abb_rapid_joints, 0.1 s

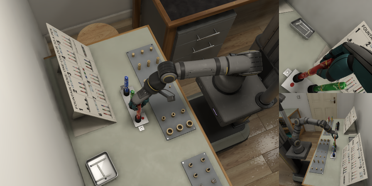R joints -62 28 -78 86 39 52 -19, 562 46 1013, 1 2 -100, 100 -1 1, 10, tips 12 28 104, 17 52 105, 3 49 105. Torso joints 434. Base. Camera 776 476 2148, -19 -39 -90, -92 38 3
MoveAbsJ [-62.0,27.8,-77.6,86.3,39.5,51.8,-19.0], vmax, fine, tool0;
g_MoveTo 10.0;
Set_thumb [12.4,27.8,104.0];
Set_index [17.3,52.1,105.2];
Set_middle [3.2,48.7,105.0];
Set_torso [433.7];
Set_base [0.0,0.0,0.0];

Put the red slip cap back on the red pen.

MoveAbsJ [-62.3,27.8,-77.2,87.8,39.8,50.3,-19.5], vmax, fine, tool0;
g_MoveTo 0.0;
Set_thumb [14.0,42.7,99.0];
Set_index [16.8,40.2,101.1];
Set_middle [3.6,44.7,103.3];
